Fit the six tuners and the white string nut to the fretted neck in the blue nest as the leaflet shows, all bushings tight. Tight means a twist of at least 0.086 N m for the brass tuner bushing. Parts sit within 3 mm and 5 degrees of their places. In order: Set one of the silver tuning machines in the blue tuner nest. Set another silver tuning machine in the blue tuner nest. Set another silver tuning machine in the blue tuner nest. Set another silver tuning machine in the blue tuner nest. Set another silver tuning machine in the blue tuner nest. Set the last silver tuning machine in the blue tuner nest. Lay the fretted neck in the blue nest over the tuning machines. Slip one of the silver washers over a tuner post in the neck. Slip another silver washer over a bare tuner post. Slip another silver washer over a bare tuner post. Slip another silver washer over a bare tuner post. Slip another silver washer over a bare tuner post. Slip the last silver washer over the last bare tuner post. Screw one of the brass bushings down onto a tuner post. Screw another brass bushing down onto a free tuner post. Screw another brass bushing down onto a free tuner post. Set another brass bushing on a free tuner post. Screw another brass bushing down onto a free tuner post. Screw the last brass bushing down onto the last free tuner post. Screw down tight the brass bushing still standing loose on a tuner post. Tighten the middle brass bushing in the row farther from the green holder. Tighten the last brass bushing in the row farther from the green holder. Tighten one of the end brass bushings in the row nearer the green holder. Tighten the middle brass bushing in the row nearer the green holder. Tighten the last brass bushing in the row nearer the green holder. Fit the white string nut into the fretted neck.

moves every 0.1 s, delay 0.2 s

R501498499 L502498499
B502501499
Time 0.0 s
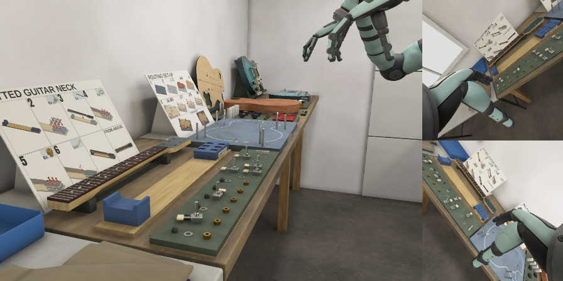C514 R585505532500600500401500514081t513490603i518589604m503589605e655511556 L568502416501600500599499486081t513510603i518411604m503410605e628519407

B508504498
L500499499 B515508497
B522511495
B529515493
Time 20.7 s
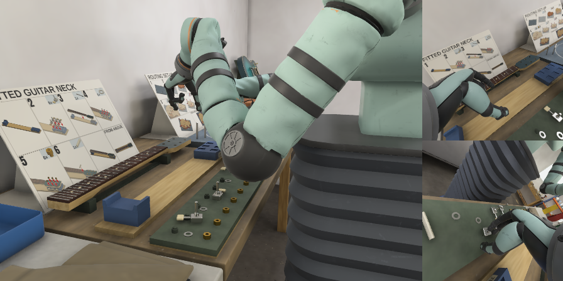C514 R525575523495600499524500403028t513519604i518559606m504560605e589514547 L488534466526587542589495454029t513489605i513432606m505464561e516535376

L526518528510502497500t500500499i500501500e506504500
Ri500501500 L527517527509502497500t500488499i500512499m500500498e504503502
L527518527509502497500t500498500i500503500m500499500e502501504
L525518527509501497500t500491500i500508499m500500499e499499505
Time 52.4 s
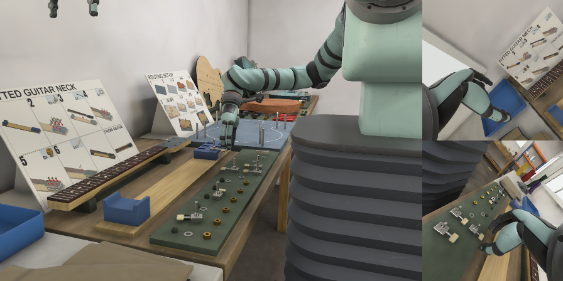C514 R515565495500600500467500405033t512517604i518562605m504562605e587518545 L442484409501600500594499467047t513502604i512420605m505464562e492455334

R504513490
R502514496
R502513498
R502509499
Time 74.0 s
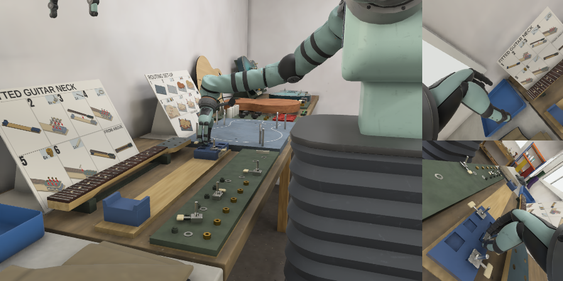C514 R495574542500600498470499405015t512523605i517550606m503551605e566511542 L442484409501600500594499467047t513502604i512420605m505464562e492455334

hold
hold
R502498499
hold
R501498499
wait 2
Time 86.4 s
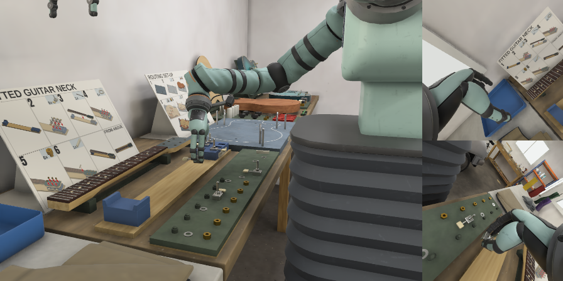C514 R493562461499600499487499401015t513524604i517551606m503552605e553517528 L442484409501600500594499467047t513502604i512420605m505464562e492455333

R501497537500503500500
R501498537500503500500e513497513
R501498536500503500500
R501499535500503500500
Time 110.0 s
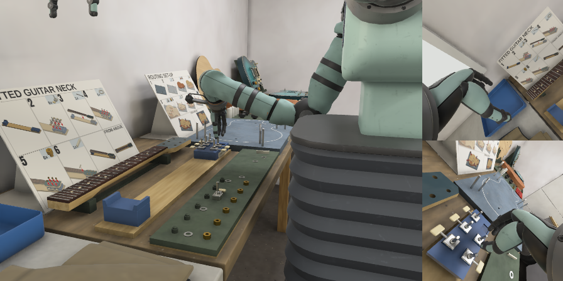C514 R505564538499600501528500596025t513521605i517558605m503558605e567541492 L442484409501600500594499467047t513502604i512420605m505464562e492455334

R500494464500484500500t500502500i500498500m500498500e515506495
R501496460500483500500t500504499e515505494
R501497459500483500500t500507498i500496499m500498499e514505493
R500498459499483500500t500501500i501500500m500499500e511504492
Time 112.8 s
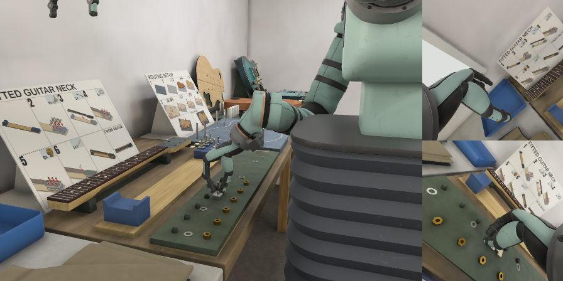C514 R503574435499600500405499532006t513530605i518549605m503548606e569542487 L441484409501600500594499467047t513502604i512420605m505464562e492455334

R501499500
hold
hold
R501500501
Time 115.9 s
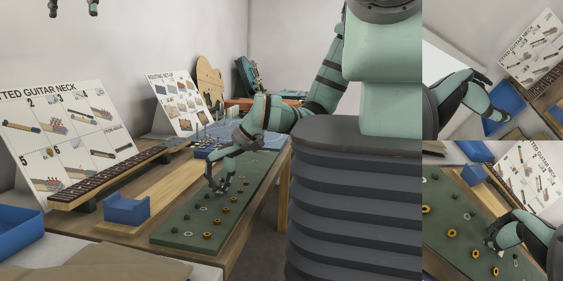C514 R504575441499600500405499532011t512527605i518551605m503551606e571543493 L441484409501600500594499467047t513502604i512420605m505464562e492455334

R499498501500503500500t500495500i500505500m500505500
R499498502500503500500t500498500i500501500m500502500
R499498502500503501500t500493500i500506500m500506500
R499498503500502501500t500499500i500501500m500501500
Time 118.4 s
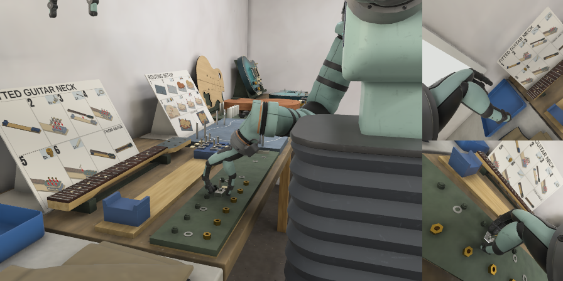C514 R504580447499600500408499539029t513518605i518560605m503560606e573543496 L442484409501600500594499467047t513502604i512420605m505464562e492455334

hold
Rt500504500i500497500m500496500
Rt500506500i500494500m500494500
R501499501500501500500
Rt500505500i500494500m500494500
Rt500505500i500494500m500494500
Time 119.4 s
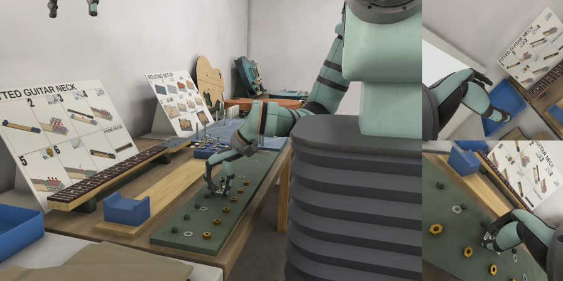C514 R504580447499600500408499540017t513523605i518553606m503553606e573543496 L441484409501600500594499467047t513502604i512420605m505464562e492455334

hold
Ri499489496m501493498
hold
hold
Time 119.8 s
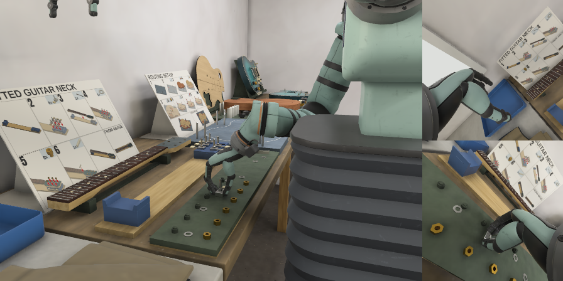C514 R504580447499600500408499540015t513525604i518553605m503553605e573543496 L441484409501600500594499467047t513502604i512420605m505464562e492455334

R501496501
R501493501
R501487500
R501482500
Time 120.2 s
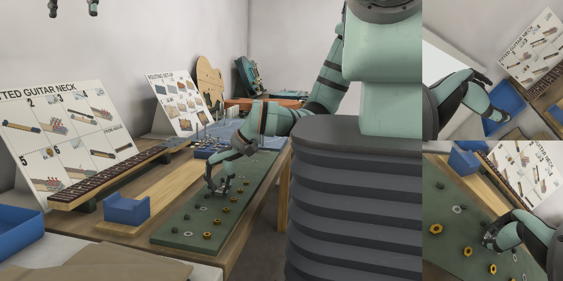C514 R504578447499600500408499540015t513525604i518553605m504553606e574543496 L441484409501600500594499467047t513502604i512420605m505464562e492455334

R501478502
R502477505500502500500e500501495
R502480511500505500500
R502484518500507500500
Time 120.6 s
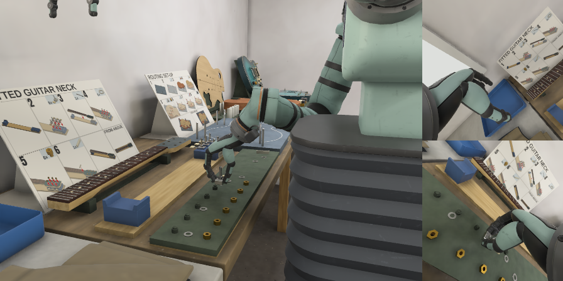C514 R504570448499600500409500541015t513525604i518553605m504553606e574544493 L442484409501600500594499467047t513502604i512420605m505464562e492455334

R502488526500511500500
R502492532501514500500
R503494535501515500500e510502501
R503495537501515500500
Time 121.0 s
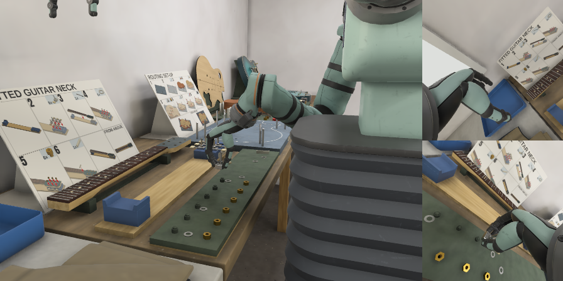C514 R505565459500600499416500554015t513525604i518553605m504553606e579545492 L441484409501600500594499467047t513502604i512420605m505464562e492455334

R502495538501515500500
R502494538500516500500
R502495537500516500500e504501499
R502496537501516500500e501500501
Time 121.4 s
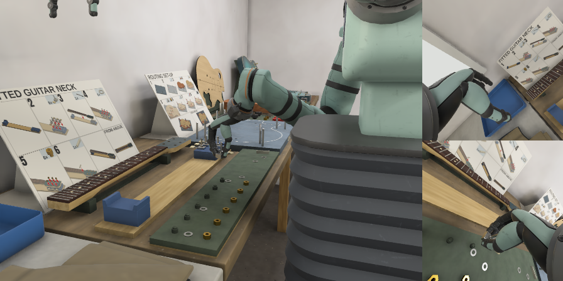C514 R505563476500600499431501573015t513525604i518552605m504553606e583546491 L441484409501600500594499467047t513502604i512420605m505464562e492455334

R503495537501516500500e501500499
R503495537501516500500e500500498
R503495538501516500500e497500499
R503496538501515500500e496500501
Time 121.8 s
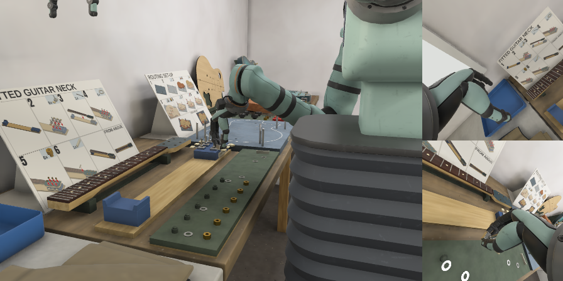C514 R506561492500600499451501587015t513525604i518552605m504553606e583546491 L441484409501600500594499467047t513502604i512420605m505464562e492455334

R502498538501515500500e494499503
R502499537501516500500e493498504
R503499537501516500500
R503500537501516500500
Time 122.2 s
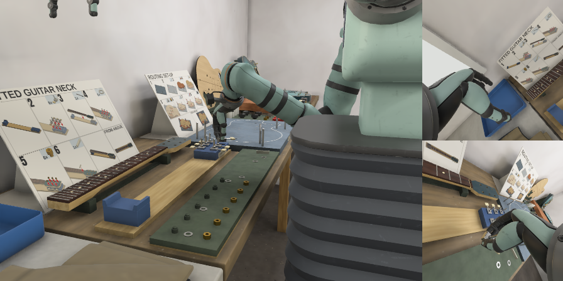C514 R507560509500600500473500596015t513525604i518552605m504553606e581546492 L441484409501600500594499467047t513502604i512420605m505464562e492455334

R503500537501516500500
R503499537501515500500
R502499537501515500500e488495512
R501499538501516500500e487493514
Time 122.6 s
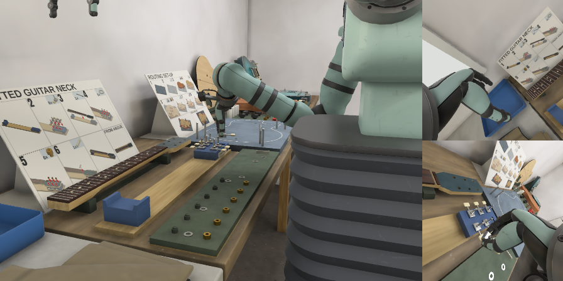C514 R508561525501600500497500600015t513525604i518552605m504553606e577545494 L442484409501600500594499467047t513502604i512420605m505464562e492455334

R501500537501515500500e486493513
R502501535501515500500e487493513
R502503531501513501500
R502505525501510501500
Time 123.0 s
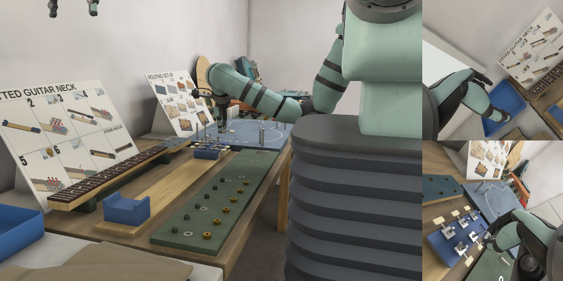C514 R508562542501600500521500598015t513525604i518552605m504553606e571542500 L442484409501600500594499467047t513502604i512420605m505464562e492455334

R502511517501507500500
R501515510501504500500
R501515504
R501514501
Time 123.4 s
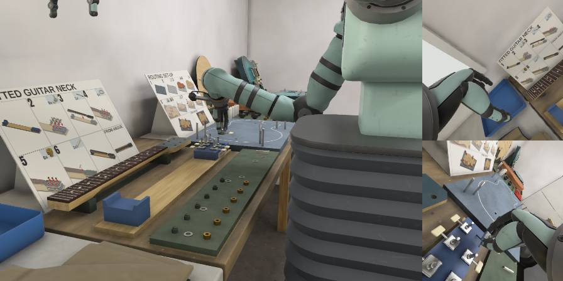C514 R508567550501600501532499595015t513525604i518552605m504553606e569540504 L442484409501600500594499467047t513502604i512420605m505464562e492455334

R501511500
R501507500
R501503500
R501501500
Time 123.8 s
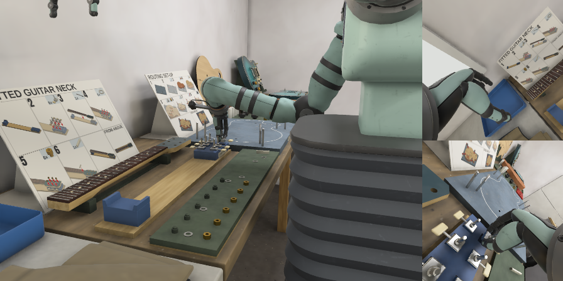C514 R508572550501600501532498595015t513525604i518552605m504553606e570540505 L442484409501600500594499467047t513502604i512420605m505464562e492455334

hold
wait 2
Rt500517495
R501499500499500499500
R501500500
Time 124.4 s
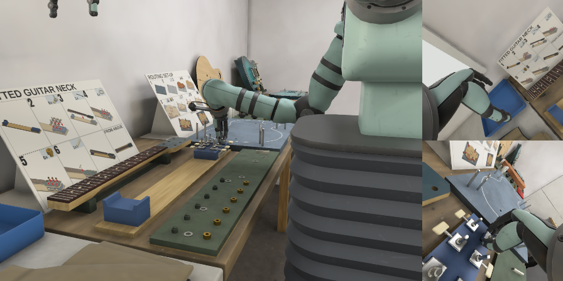C514 R508573550501600501532498595015t513525604i518552605m504553606e571540505 L442484409501600500594499467047t513502604i512420605m505464562e492455334

R501500499500499498500
R501500500500499498500
hold
hold
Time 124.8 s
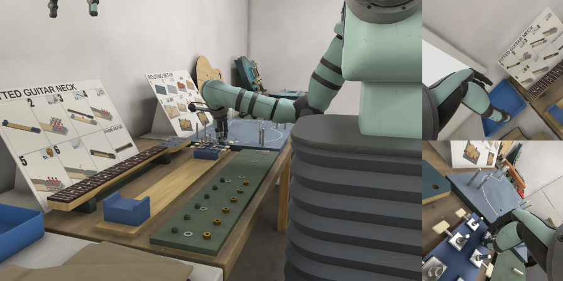C514 R508574550504600501531498595015t513525605i518552605m504553606e570540505 L442484409501600500594499467047t513502604i512420605m505464562e492455334

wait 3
R501499500
R501500500
R501500500499501500500
R501500500
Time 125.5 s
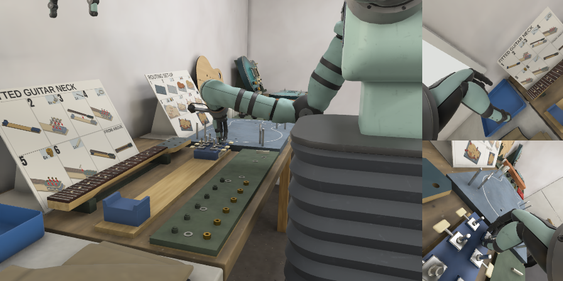C514 R508574550504600500531498595015t513525605i518552605m504553606e570540505 L442484409501600500594499467047t513502604i512420605m505464562e492455334

R501500500500500500500
Rt502517494i500490497m500493497
hold
hold
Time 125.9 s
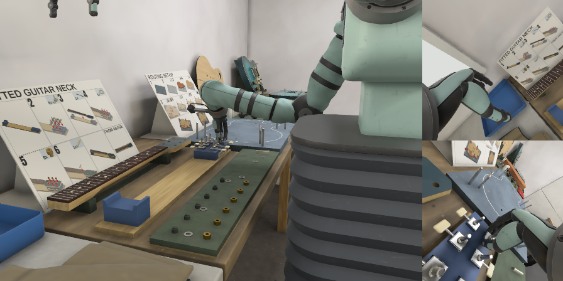C514 R508574550504600500531499595015t513525605i518552605m504553606e569540505 L442484409501600500594499467047t513502604i512420605m505464562e492455334

hold
hold
hold
R501499500500501500500
R500499500
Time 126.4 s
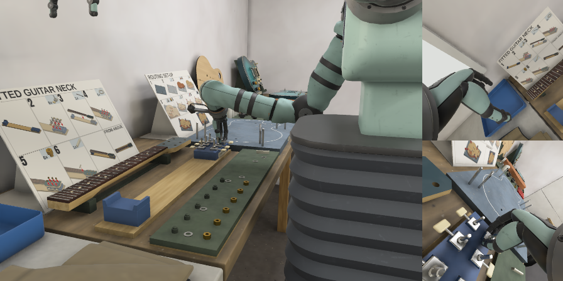C514 R508574550504600500531499595015t513525604i518552605m504553605e570540505 L442484409501600500594499467047t513502604i512420605m505464562e492455334

R500499500501500501500
R501499500501500502500
Re503500504
R501499500501501502500
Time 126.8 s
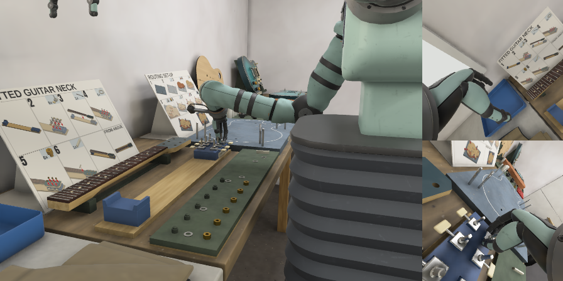C514 R508575550503600501532498595015t513525604i518552605m504553605e570540505 L442484409501600500594499467047t513502604i512420605m505464562e492455334

hold
R501499500500500501500
R501499500500500501500
hold
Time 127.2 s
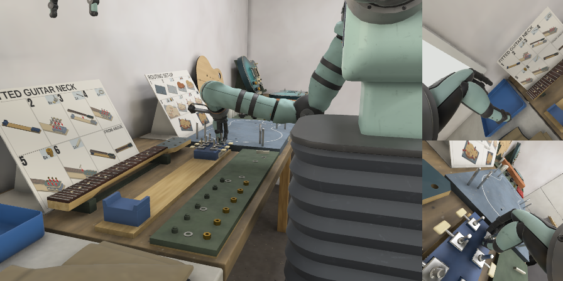C514 R508575550501600501533498594015t513525604i518552605m504553605e571540506 L442484409501600500594499467047t513502604i512420605m505464562e492455334

hold
Rt501509498i499495499m500496499
Rt500501500i500499500m500499500
Rt500499500i500501500m500501500
Rt500498500i500502500m500502500
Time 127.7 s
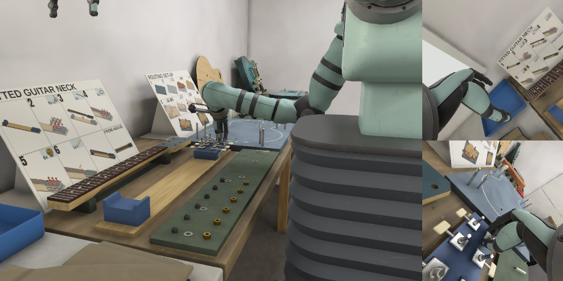C514 R508575550501600501533498594016t513525605i518553606m504553606e571540506 L442484409501600500594499467047t513502604i512420605m505464562e492455334

Rt500498500i500502500m500502500
Rt500497500i500503500m500503500
Rt500496500i500504500m500504500
Rt500496499m500503499
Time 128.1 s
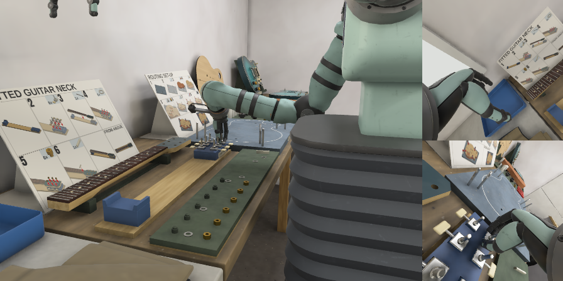C514 R508575550501600501533498594020t513523605i518555606m504555606e571540506 L442484409501600500594499467047t513502604i512420605m505464562e492455334

Rt500496499
Rt500498500
Rt500501500
hold
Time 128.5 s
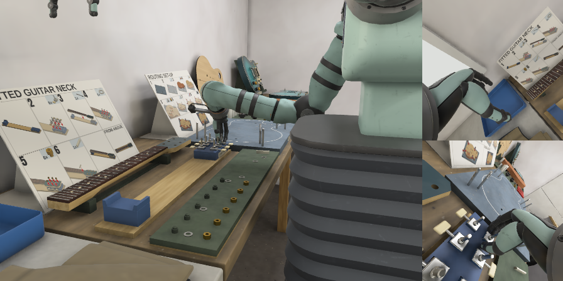C514 R508575550501600501533498594027t512519604i518559606m504558605e571540506 L442484409501600500594499467047t513502604i512420605m505464562e492455334

hold
hold
R501497500
R501495500
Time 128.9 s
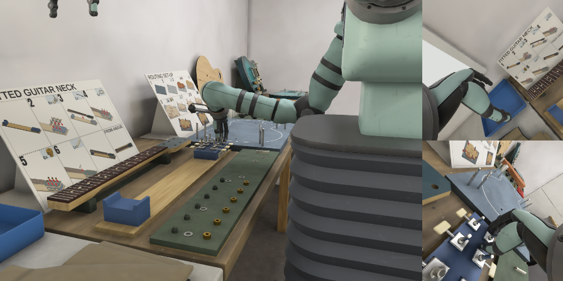C514 R508575550501600501533498594026t513520604i518559606m504559605e571540506 L442484409501600500594499467047t513502604i512420605m505464562e492455334

R501492500
R502487500
R501482500
R501479500t500499500m500501500
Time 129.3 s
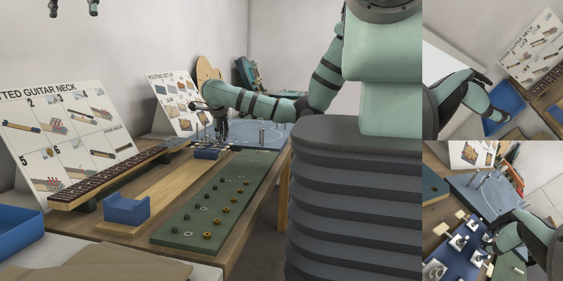C514 R508571550500600501533498594026t513520604i518559606m504559605e570540505 L442484409501600500594499467047t513502604i512420605m505464562e492455334

R501479501
R501481501
R501486500
R501491500
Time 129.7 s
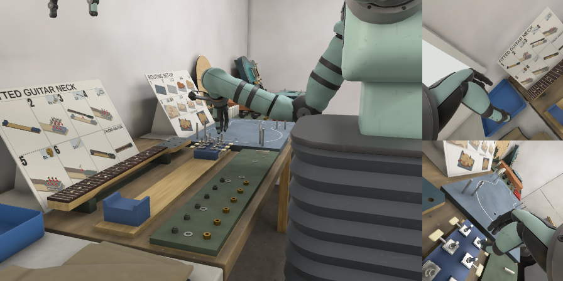C514 R508563550500600501533499594028t512519604i518559606m504559605e567540503 L442484409501600500594499467047t513502604i512420605m505464562e492455334

hold
R501498500
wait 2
Li501499500
Lt500502500i502497500m499499510
Lt500505500i503494500m498492527
